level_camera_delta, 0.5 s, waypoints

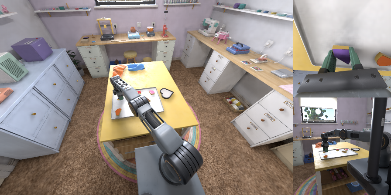R -240 662 603, 0 100 1, 45 1 -89, 39. Base. Camera 701, 0 74 67, 100 0 0

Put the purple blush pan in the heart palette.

R580459506498491500496 B500500500
